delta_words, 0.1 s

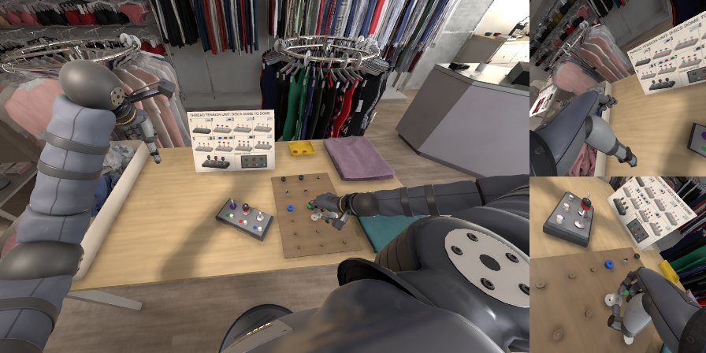R 215 623 357, -1 100 1, -63 -2 77, 11, tips 17 29 107, 18 64 108, 6 45 65, -10 42 58, -22 41 52. L -305 306 391, 0 100 0, 47 0 -88, 96, tips 15 12 123, 21 -106 124, 4 -106 125, -13 -107 122, -28 -104 102. Base. Camera 683, 0 74 67, 100 0 0

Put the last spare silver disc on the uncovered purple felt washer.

R left 42 up 9 away 14 cw 3 close 11t500503499i500496499m500500500r500500500l500500500 L right 0 B500500500
